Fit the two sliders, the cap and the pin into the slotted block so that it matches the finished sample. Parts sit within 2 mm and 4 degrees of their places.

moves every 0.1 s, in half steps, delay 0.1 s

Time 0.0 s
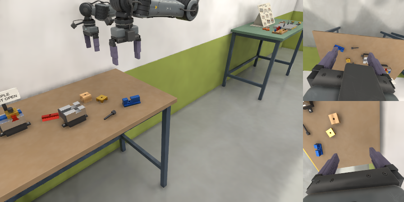C532 R408598552500600495433503574094e464548616 L472576447500600500423500437094e536536509

hold
B501499504
B505496513
B510492526
B515487539
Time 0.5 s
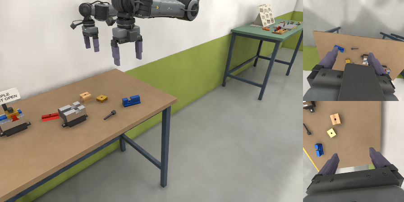C532 R407598547500600495430503572094e461548613 L475576445500600500425500433094e537537509

B519484550
B523482559
B526480565
B527479571
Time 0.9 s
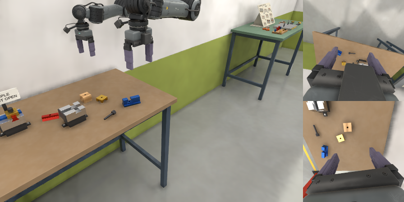C532 R405598523501600496419503558094e446548597 L490576435500600500438500421094e539537509

B528478573
B528478573
B528479571
B526480567
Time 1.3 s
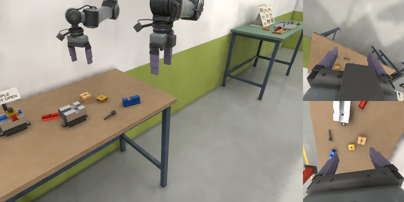C532 R409598493502600496408503538094e432548575 L511576426500600500458500409094e543537510

B523482560
B519484550
B515487540
B511491528
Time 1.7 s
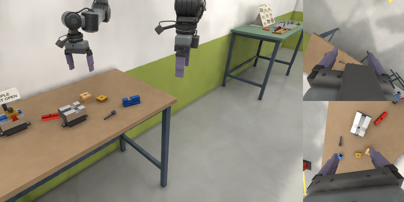C532 R415598472502600496403503523094e425548557 L527576423500600500473500404094e545537511

B506496516
hold
hold
hold
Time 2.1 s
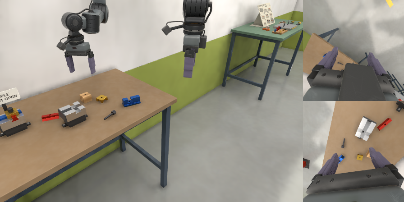C532 R417598469502600496402503520094e424548553 L531576423500600500475500403094e545537511

hold
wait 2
R500500500500498500500
R499498497499494502500
R501498494498490504500
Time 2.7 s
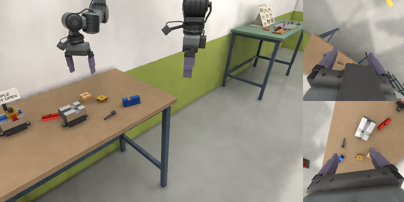C532 R417598469502600496402503519094e424548554 L530576422500600500475500403094e545536511

R500496491498482505500
R499494488499476506500
R500494485499470508500
R500492480498462510500
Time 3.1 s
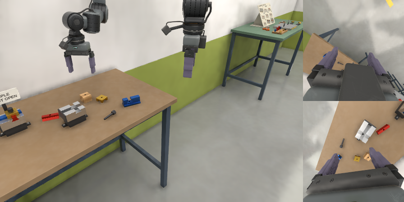C532 R417597467499600495400499504094e423547553 L530576422500600500475500403094e545536511

R503490479497456512500
R502488477498450514500
R505488474497444516500
R507488470498438519500
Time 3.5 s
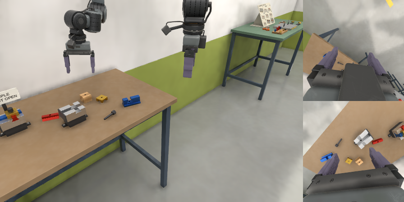C532 R417594462491599492406488468094e421547552 L530576422500600500475500403094e545536511

R510486467500432520500
R513484466499428522500
R518484464500422524500
R523486464502418525500
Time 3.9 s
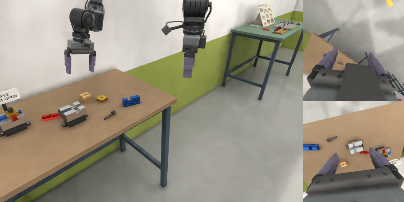C532 R420591454481597483439475425094e418546550 L530576422500600500475500403094e545536511

R527486464503414528500
R535486465506408531500
R539490467507404534500
R544492471508400536500
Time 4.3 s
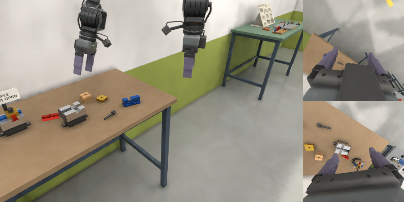C532 R427588446474592471508473404094e415544548 L530576422500600500475500403094e545536511

R546496475510398537500
R547500479511398538500e491494491
R547506484512398541500e490494493
R541510486510402542500e485494495
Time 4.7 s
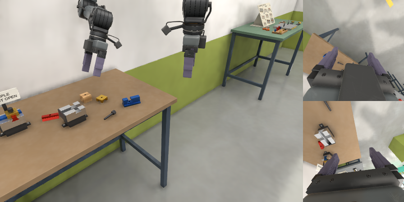C532 R437588441475587458579493439094e411542545 L530576422500600500475500403094e545536511

R533512486509404539500e482494496
R526514485508408536500e484492497
R523514484503412537500e483492499
R522514486501414536500e483494499
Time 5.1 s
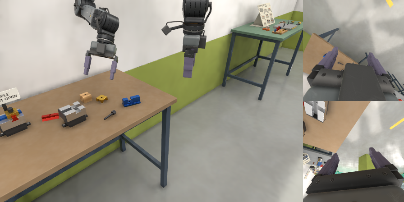C532 R444591438484584448597524508094e407540544 L530576422500600500475500403094e545536511

R521516487501414536500e484494497
R520516489499414537500e484492497
R523514493497414536500e484492497
R525516498495414535500e484492497
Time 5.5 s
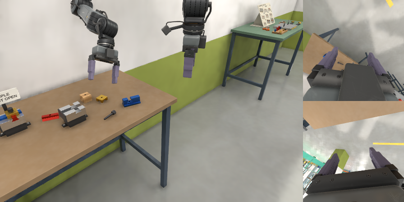C532 R449594435497581441561548563094e403538544 L530576422500600500475500403094e545536511

R525518503493414536500e484492497
R524518506491414535500e484492497
R521518512491416535500e482490496
R521518516490416533500e482490496
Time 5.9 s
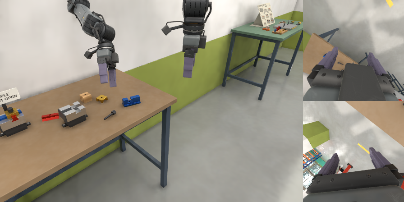C532 R455598436515579441495560580094e400536543 L530576422500600500475500403094e545536511

R521518521487416529500e484490497
R520516524485418528500e484490497
R524514529481418527500e485488495
R534510531479416523500e484486491
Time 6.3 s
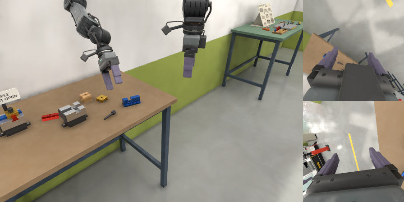C532 R460602441532579448437559550094e396534542 L530576422500600500475500403094e545536511

R552504535472414523500e488482482
R578494537469412521500e492476468
R592490544468416517500e497470457
R587492546470424513500e500468456
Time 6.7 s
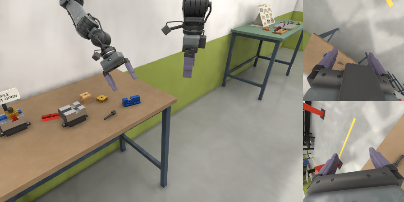C532 R474602449551575459415550486094e394529535 L530576422500600500475500403094e546536511

R573500552471430511500e499468458
R558504557474432510500e498468460
R541510560475434511500e499466462
R528514561476438509500e500466467
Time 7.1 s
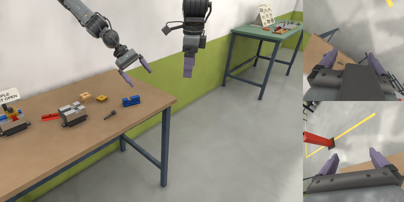C532 R489602461563573474434534433094e394522526 L530576423500600500475500403094e545537511

R513516563479442508500e499466469
R501518562483446508500e498466471
R490520557484448506500e496466474
R482522555484450506500e498468475
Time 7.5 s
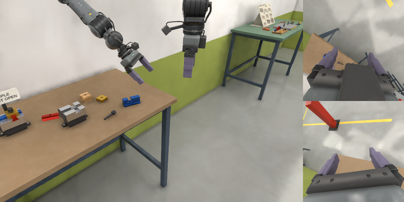C532 R491606475566575491468517407094e394514520 L530576422500600500475500403094e545537511

R474520552486454507500e499468478
R468518547489458506500e498468479
R463518543491460505500e497470481
R460518539494464504500e499474482
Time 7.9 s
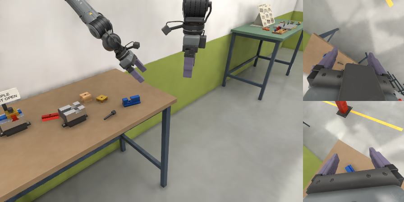C532 R484611486563577506502506400094e393507516 L530576422500600500475500403094e545536511

R459514537494468504500e498474486
R457512531494470504500e497474488
R457510527497474503500e499478488
R463508525497478501500e497480492
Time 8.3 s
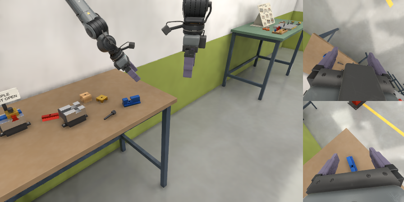C532 R475614494558580517526502403094e392502513 L530576422500600500475500403094e545537511

R466506522497480501500e500482491
R470506517499482502500
R475504513499486502500
R478502510499490502500
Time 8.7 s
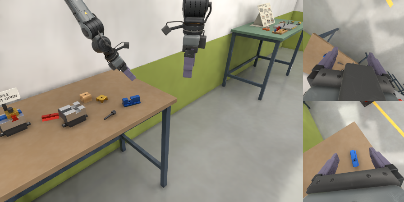C532 R468615498554580524540500408094e392499511 L530576422500600500475500403094e545537511

R483500508499492502500
R490502507
R497502503500498500500
hold
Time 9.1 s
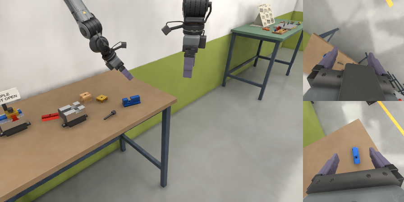C532 R465615500553581526544500410094e391498511 L530576422500600500475500403094e545537511

hold
hold
R500512500500500500466
R500530500
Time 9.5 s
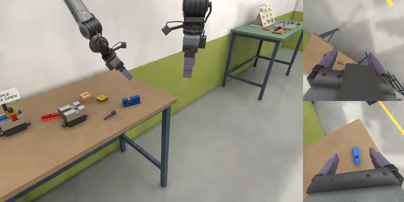C532 R465616500553581526544500410094e392499511 L530576422500600500475500403094e545537511

R502554501
R500572500
R500580500
R500576500
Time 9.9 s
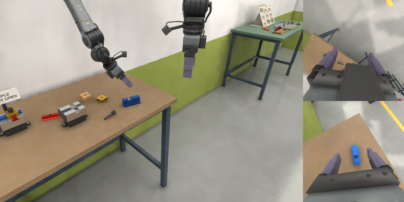C532 R465631500553581527545500411067e400509513 L530576422500600500475500403094e545537511

R499556502
R500534500
R499518497
R498508499
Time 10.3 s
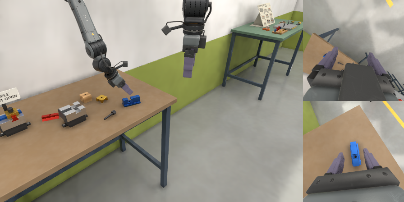C532 R465640500553581526545500410060e406516515 L530576422500600500475500403094e545537511

hold
hold
R501500498
hold
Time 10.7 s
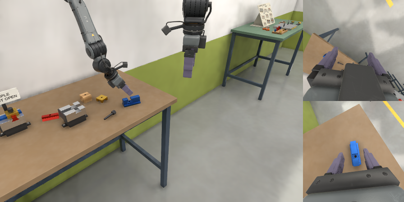C532 R465640500553581526544500410060e406516515 L530576422500600500475500403094e545537511

R502502501
R507512503
R513522506
R517532510
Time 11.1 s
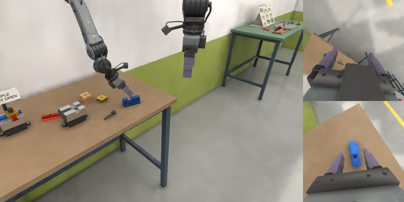C532 R466643500553581526544500410060e409519516 L530576422500600500475500403094e545537511

R519536511498502499500
R518532508
R513524506
R507514503
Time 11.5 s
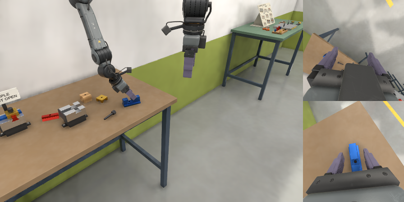C532 R470650502553581525544499410060e415525519 L530576422500600500475500403094e545537511

R504508502
hold
hold
hold
R498500499500500500460
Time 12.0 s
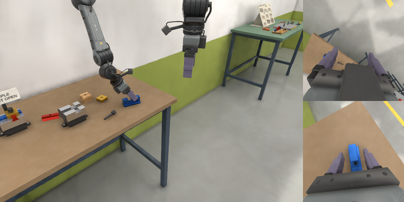C532 R470651502553581525544499410060e416525519 L530576422500600500475500403094e545537511

R500500500500500500460
R500500500500500500460
R500500500500500500460
R500500500500500500461
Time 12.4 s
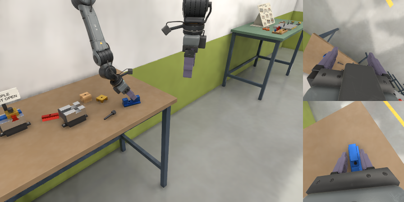C532 R470651502553581525544499410024e416525519 L530576422500600500475500403094e545537511

hold
hold
hold
R498482499
R496466498502504501500
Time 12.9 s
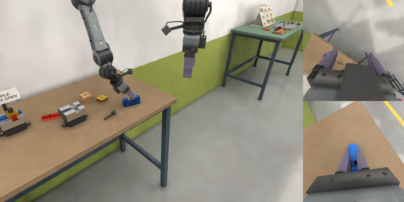C532 R470649503553581525544499410023e415524519 L531576423500600500475500403094e545537511

R491458491500518500500
R487460490500530500500
R481474489500534500500
R482488486501536498500
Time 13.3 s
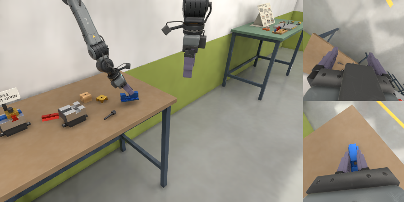C532 R467642500556581515526500403023e401519520 L530576422500600500475500403094e545537511

R482496487501536498500
R482498487500536500500
R480498487500536500500
R480498487500536500500
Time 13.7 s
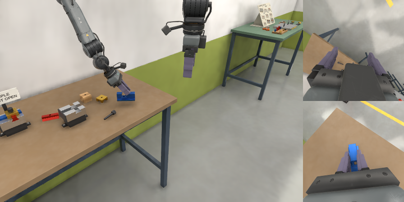C532 R463641498559581499498500400023e392520526 L530576422500600500475500403094e545537511

R478496486498538499500
R479496488498536499500
R479498488500536500500
R478498486500536500500
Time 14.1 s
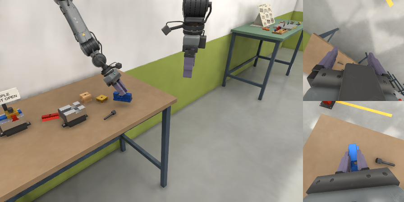C532 R458641495556581482470500405023e386522534 L530576423500600500475500403094e545537511

R477498488500536500500
R477496488500538500500
R477496488500538500500
R477496488501536498500
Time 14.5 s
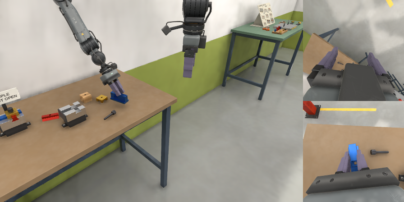C532 R453640492548581467444500417023e382523540 L530576422500600500475500403094e545537511

R476498489500536500500
R476498489500536500500
R476498489498536499500
R475496487498536499500
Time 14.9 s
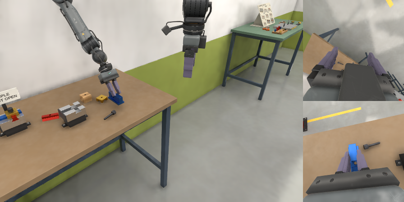C532 R448640489537581454423500436023e380525546 L530576422500600500475500403094e545537511

R476496489500536500500
R476498489500536500500
R474498490500536500500
R475496491500536500500
